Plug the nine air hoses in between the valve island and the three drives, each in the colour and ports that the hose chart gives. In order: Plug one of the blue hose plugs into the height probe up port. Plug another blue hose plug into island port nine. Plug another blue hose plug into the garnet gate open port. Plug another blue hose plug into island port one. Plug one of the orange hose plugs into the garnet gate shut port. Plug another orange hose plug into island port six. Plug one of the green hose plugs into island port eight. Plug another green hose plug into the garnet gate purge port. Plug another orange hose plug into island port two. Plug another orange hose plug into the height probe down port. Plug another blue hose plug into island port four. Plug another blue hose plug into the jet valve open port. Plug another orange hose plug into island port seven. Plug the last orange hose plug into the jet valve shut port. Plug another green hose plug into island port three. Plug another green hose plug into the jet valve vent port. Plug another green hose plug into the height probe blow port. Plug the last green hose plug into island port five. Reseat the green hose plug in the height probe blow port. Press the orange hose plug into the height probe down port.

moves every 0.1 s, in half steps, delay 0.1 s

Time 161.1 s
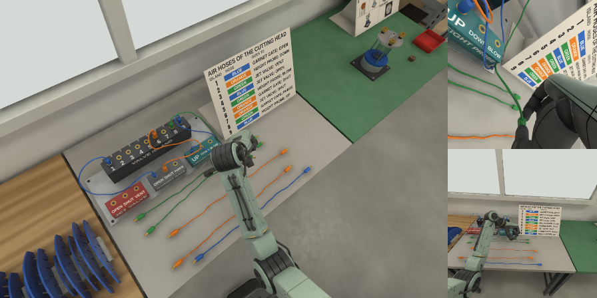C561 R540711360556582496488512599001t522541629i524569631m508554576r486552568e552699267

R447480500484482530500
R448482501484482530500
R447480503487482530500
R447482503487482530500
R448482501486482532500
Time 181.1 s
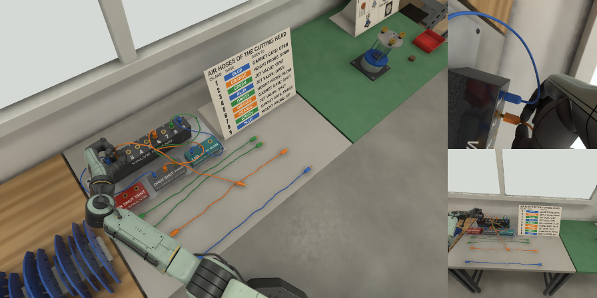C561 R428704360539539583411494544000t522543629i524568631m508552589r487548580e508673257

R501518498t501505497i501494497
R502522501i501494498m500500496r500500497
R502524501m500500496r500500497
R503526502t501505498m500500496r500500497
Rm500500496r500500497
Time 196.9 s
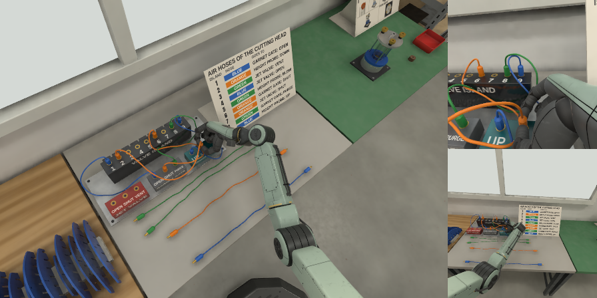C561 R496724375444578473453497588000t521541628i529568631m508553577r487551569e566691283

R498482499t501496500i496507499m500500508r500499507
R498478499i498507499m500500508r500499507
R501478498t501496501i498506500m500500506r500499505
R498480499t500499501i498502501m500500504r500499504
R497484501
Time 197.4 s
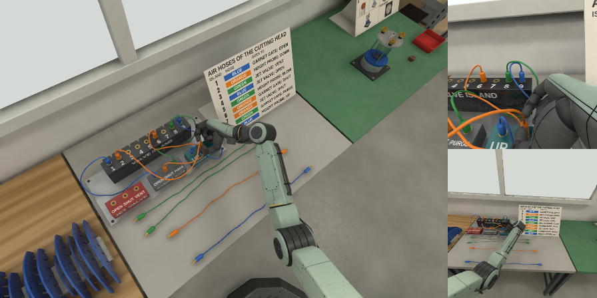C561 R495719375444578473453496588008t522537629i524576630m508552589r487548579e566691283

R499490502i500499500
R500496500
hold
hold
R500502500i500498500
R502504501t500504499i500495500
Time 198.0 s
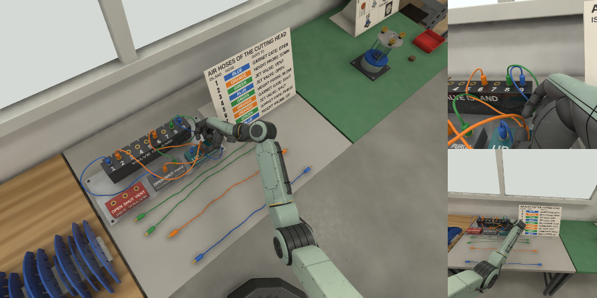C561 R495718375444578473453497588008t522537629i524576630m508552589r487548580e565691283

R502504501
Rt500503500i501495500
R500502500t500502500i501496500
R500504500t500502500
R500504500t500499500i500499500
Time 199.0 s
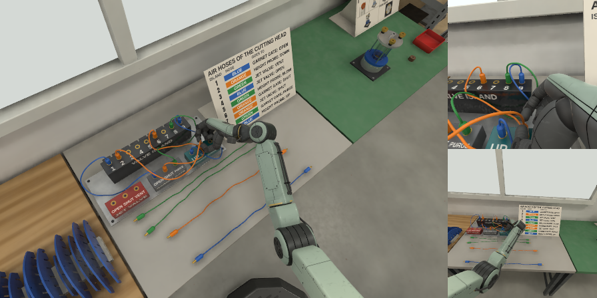C561 R495719375444578473453496588001t523541628i524569630m508553586r487548576e566691283

R497528498t501516492m500500496r500500497
R498530496498498499500t500517492m500500496r500501497
R498528496498488499500
R497526498498478499500m500500496r500501497
R497522498497474498500
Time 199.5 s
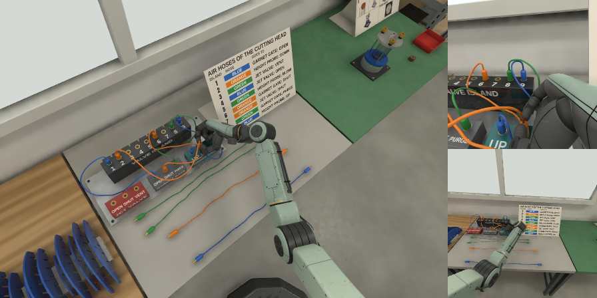C561 R495721375446578469446495584000t525541628i524569630m508553579r487550571e565687287

R501520496497474498500t498516492m500501497r500501497
R501520496498474499500
R499518497498478499500
R501518496498498499500m500501499r500501499
R501520496498518499500
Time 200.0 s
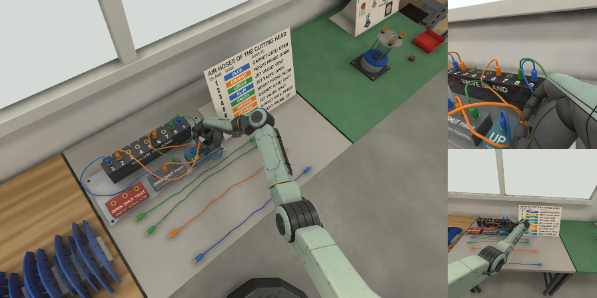C561 R495721375453578459431496572001t525541628i524569630m508554577r487551568e564676296

R499520494498528499500
R499518494498532499500
R501520496498532499500
R501520496498532499500t500516493
R499520497497530498500
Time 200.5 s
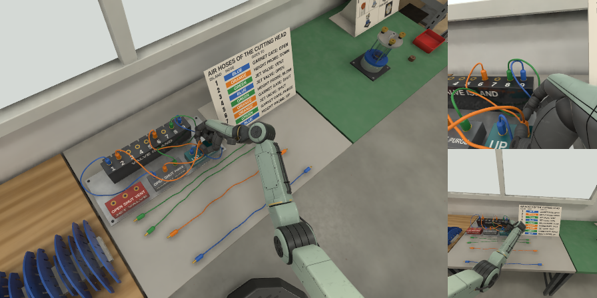C561 R495721375443578474453496588001t524542627i525569630m508554576r486551568e565690284

R499520497497530498500
R501520496498532499500
R501520496498530499500
R499518497498510499500
R499518497498486499500
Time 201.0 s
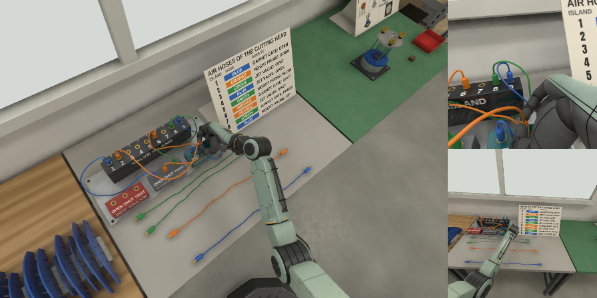C561 R495721376438578490478496598001t525542628i525569630m508554576r486551568e565699273

R498518499498476499500
R498518499498474499500
R499518497497474498500
R499516497497474498500
R501502498498482499500
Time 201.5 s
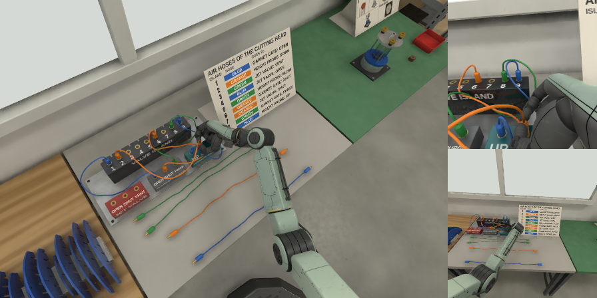C561 R495722375442578476458496590001t525542628i525569630m508554576r486551568e565694280

R504488498
R504484498
R503488499t500512494i502486492m500500499r500501499
Rt501508496i502490494m500500498r500501498
Rt501505497i502493496
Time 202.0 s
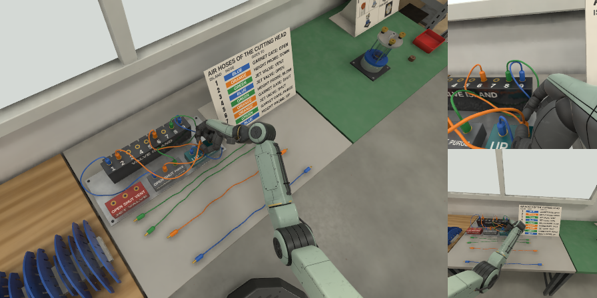C561 R495720375444578473453497588001t523542629i524569632m508554575r486552567e566691283

R502492501500500500500i501494496
Rt501504498i501495497m500500501r500500501
Rt500502499i500498499m500500501r500500501
Rt499500500i500501500
hold
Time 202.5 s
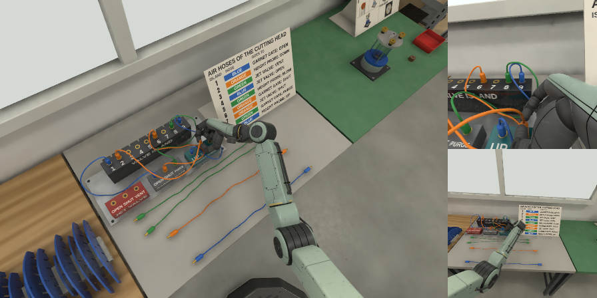C561 R495719375444578473453497588002t523541629i524570632m508554575r486552567e566691283

Rt500499500i500501500
Ri500501500
Rt501497500i500503500
Rt500495500i499506499m500499504r500498503
Rt500496500i500504499m500499507r500498506
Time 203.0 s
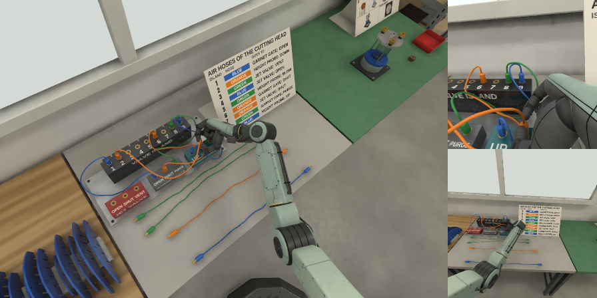C561 R495719375444578473453497588006t523539629i524573632m508554575r486552567e566690283

Rt500499500m500499507r500499506
Rt499502500i500499500m500500507r500499507
R498492499m500500507r500499506
R498486499m500499506r500498505
Rm500500503r500499504
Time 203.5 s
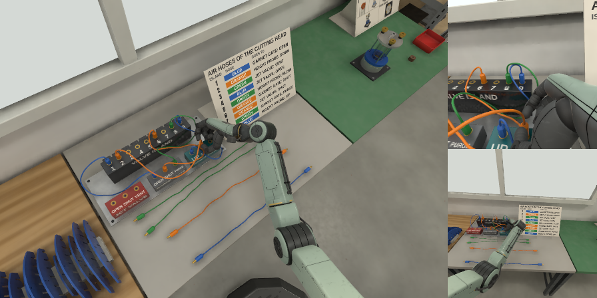C561 R495718375444578473453497588008t522537629i524575631m508553586r487549577e566690283

R500496500m500500502
hold
hold
Ri500498500
R500502500t500504500i501494500
hold
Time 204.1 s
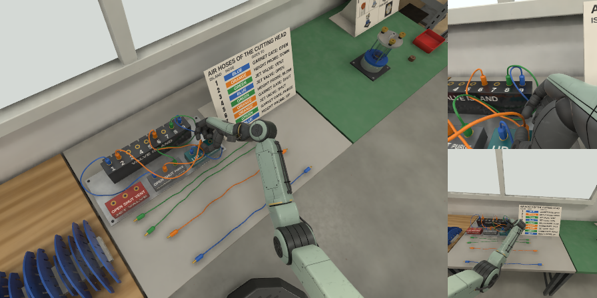C561 R495717375444578473453497588006t522538629i524574631m508553589r487549580e565690284

Ri501494500
Rt500503500
Rt500499500i500499499
Rt501504497i501494496m500500499r500500498
Rt501510494i502488493m500500496r500500496
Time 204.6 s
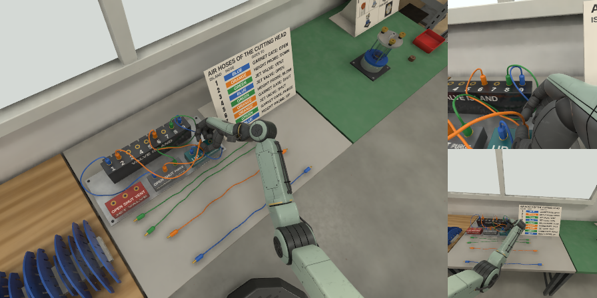C561 R495718375444578473453497588001t522541629i525569631m508553589r487549580e565690284

Rt502514492i503486492
R500502500m500500496r500500496
Rt502515492i502486492m500500496r500500497
R500502500t502513494i499487492m500500496r500500497
R500504500t501507499i499494498m500500496r500501497
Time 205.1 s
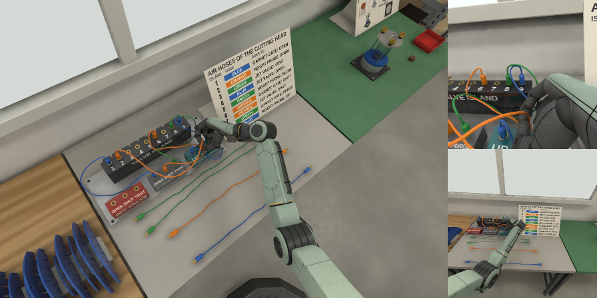C561 R495718375444578473453497588000t523547625i527561627m508553583r487549574e565690284

Rt500498503i498508504m500500507r500500506
R500506500t500498503i498509504
R500510500t500498503i498510504
R500516500
R500526500i499506503
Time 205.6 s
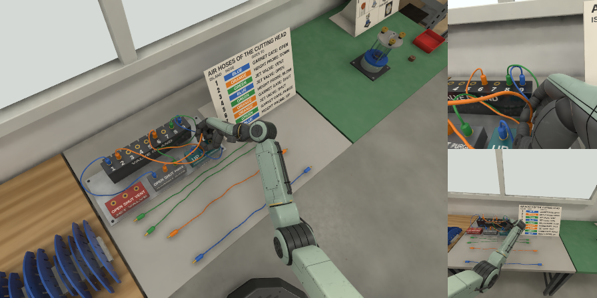C561 R495718375444578473453496588000t522546629i525568630m508553589r487549579e565690284

R499534497
R498540496
R498546496497498498500i498504505
R499546494495488497500i498503506
R500544493495478497500
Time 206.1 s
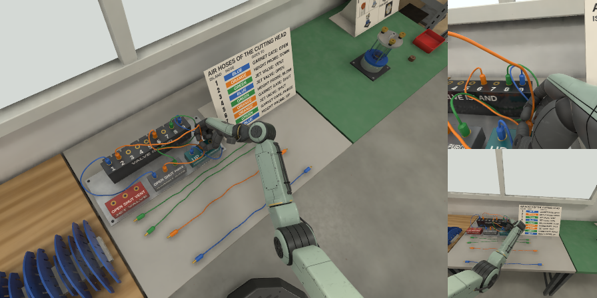C561 R494719376444578473450494586000t522546629i525569628m508553589r487549579e565688285

R501544491494474498500i498503507
R499532494494476501500i498501505
R501498503500476500500i499498501
R500500500498478499500i500498500
R500502500498496499500t499502499i500498498
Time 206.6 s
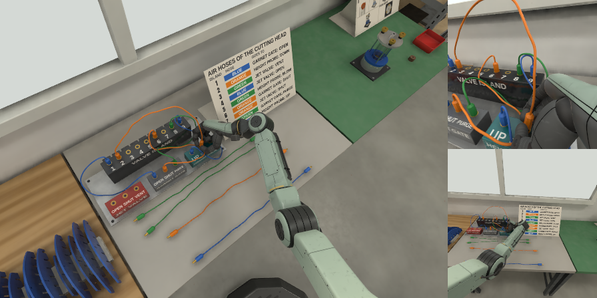C561 R495724374453578459431497572000t523544630i524571635m508553589r487549580e564677296

R501502503500518500500i500497497
R500500500500530500500t499502498i501498497
R501500498500532500500i500498497
R502500501500532500500t499503499i501497497
R501500503500532500500t499503499
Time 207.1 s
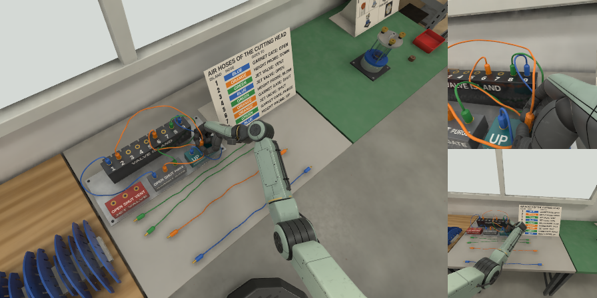C561 R494724374446578470448497585000t522544629i524569632m508553589r487549580e565687286

R502500501500530500500i500497497
R502500501500530500500i500497497m499499500
R502500501500532500500
R503500499502528501500t500504499m499499501
R503500499502508501500i501497498
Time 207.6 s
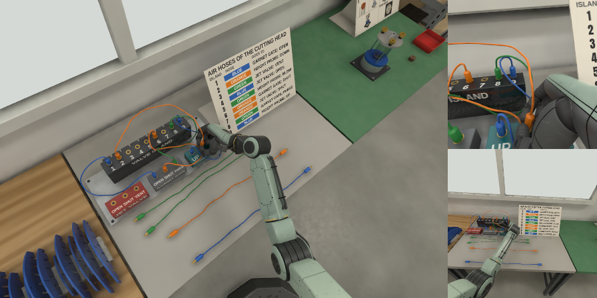C561 R494724375439578487475497597000t522544629i524569631m507552589r487549580e565698274

R503500502499488502500
R504502505499476502500i501496497
R502502504500472500500t500504498m501501500
R502502504500474500500
R502498504500474500500i500496498
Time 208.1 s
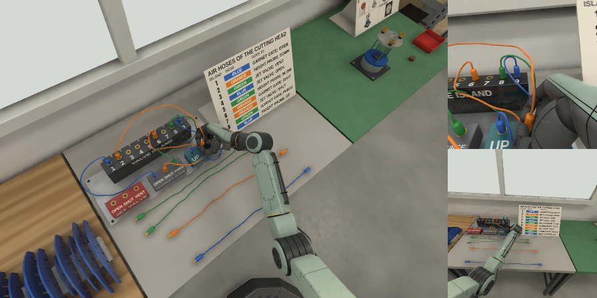C561 R494724375441578479462497592000t523544629i525568630m508552590r487549580e565696277

R505484503500482500500t499505498
R507470504i500495498
R508470503
hold
Rt500504498
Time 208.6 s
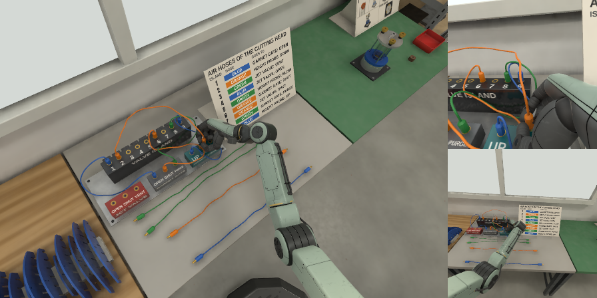C561 R496720375444578473453496588000t522546629i525567630m508553589r487549580e566691283

hold
Rm499500501
Rt500503498i500497499
hold
hold
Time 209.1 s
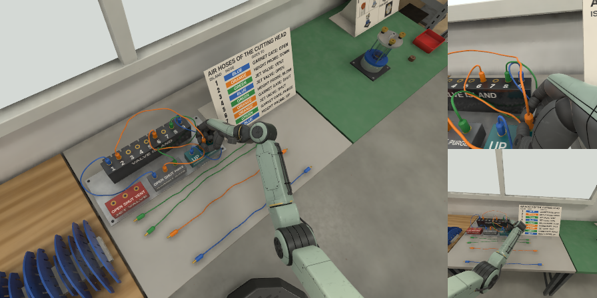C561 R496720375444578473453497588000t522546629i525567630m508553589r487549580e566691283

hold
R496506499i500498499
R494512498t501503498m500499501
R494514498
R495510497
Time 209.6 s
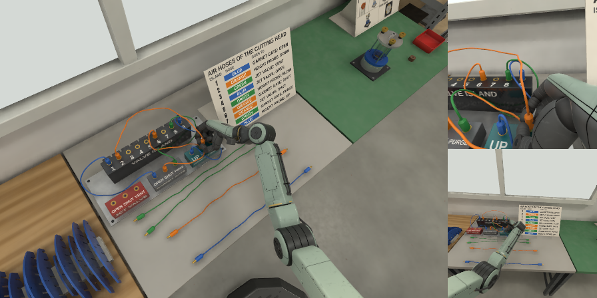C561 R495722375444578473453497588000t522546628i525567630m507552590r487549580e566691283

R493506493
R488502489
R483500489i500499499
R483498489m501500500
R482498490t500503499
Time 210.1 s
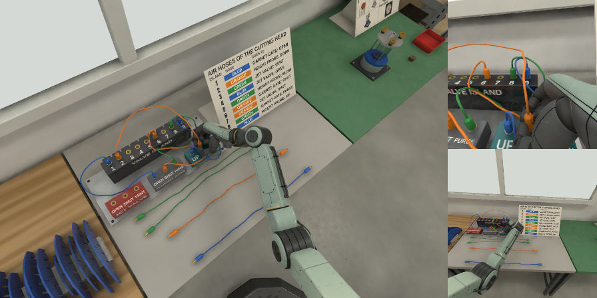C561 R492723372444578473453497588000t522546628i525567630m508552590r487549580e564692281

R484498492
R489496495m500501501
R497494498
R505490503
R513488509m499500501
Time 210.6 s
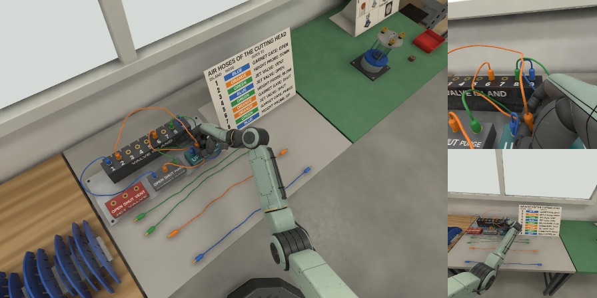C561 R490722371444578473453497588000t521546629i525567630m508553590r487549580e563693280

R515488510t501502499
R514492507t501502499
hold
R502500501
R500500500i500499500
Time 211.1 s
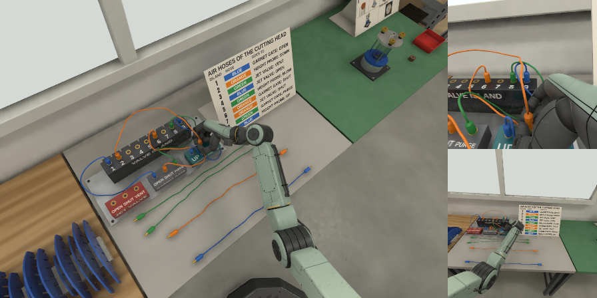C561 R493720373444578473453497588000t522546629i525567630m508553590r487549580e565692282

hold
hold
Rt500501499
Ri500498499
R502502501499496504500
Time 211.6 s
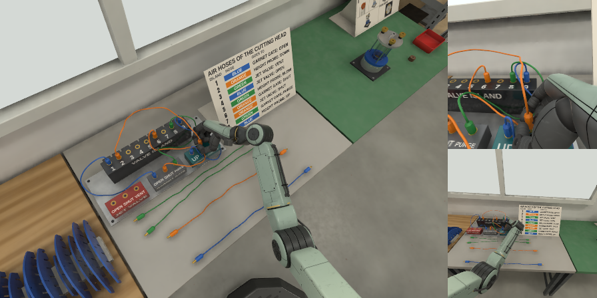C561 R493720373444578473453497588000t523546629i524568631m508553590r487549580e565692282

R503506499499492512500m500499500
R504510501499490516500
R503510502499490516500
R502508501498492511500
R500510500i500499499m500501500
